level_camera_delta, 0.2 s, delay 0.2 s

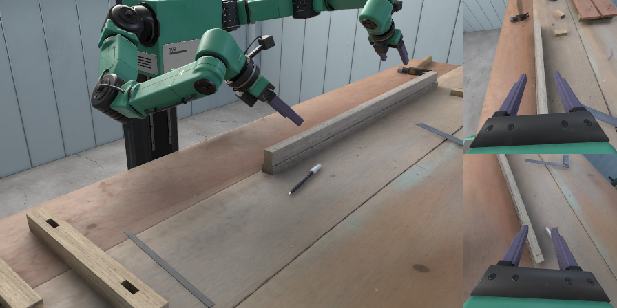R 131 313 879, 70 66 28, 38 -1 -92, 49. L 495 275 1289, 53 63 57, 73 0 -68, 56. Camera 439, 0 42 91, 100 -1 0

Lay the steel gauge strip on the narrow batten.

R438506419500534500496 L499496500500500500500
